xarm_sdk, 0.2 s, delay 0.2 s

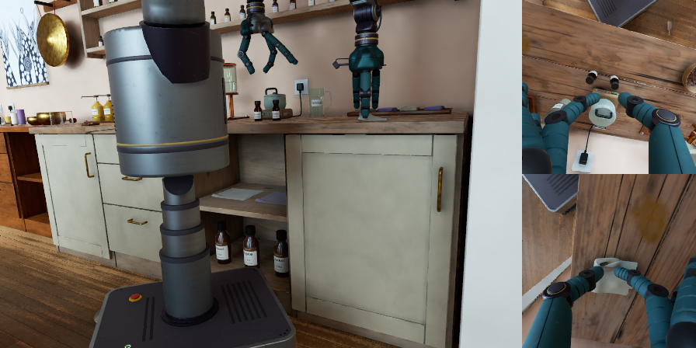R 722 50 939, -1 0 -100, 52 86 0, 22, tips 0 -26 232, 37 164 207, 0 24 234, -37 160 210. L 422 479 1147, 0 0 -100, -85 53 0, 39, tips 0 35 232, 37 -164 206, 0 -33 235, -37 -164 207. Camera -14 -1203 992, 24 95 -20, 97 -25 -5
right.set_servo_cartesian([721.9, 49.6, 939.2, -179.8, -0.6, 148.9])
right.set_gripper_position(92)
right.move_thumb(0.0, -26.3, 231.8)
right.move_index(36.8, 163.6, 207.3)
right.move_middle(0.0, 23.8, 234.2)
right.move_ring(-36.8, 160.1, 210.3)
left.set_servo_cartesian([422.5, 479.4, 1147.1, -179.9, 0.1, -121.9])
left.set_gripper_position(166)
left.move_thumb(0.0, 35.1, 231.9)
left.move_index(36.8, -163.8, 206.1)
left.move_middle(0.0, -32.6, 234.6)
left.move_ring(-36.8, -164.1, 206.6)

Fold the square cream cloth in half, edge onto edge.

right.set_servo_cartesian([722.2, 49.2, 935.3, -180.1, -0.5, 148.9])
right.set_gripper_position(90)
right.move_thumb(0.0, -26.7, 231.8)
right.move_index(36.9, 164.8, 206.6)
right.move_middle(0.0, 23.7, 234.5)
right.move_ring(-36.9, 161.9, 208.3)
left.set_servo_cartesian([422.7, 479.2, 1147.1, -179.9, 0.1, -121.9])
left.set_gripper_position(167)
left.move_thumb(0.0, 35.3, 231.8)
left.move_middle(0.0, -32.7, 234.5)
left.move_ring(-36.9, -164.5, 206.2)
